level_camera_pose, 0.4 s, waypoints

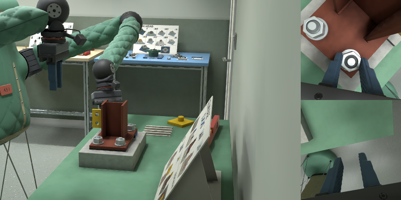R -263 267 1222, 0 100 0, -15 0 -99, 28. L -151 504 1639, 14 93 -35, -93 0 -37, 30. Camera 602, 0 24 97, 100 -2 0
R434567555500600500485500401028 L462626660514593465407500463030

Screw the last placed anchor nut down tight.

L463626660502593462400500494026
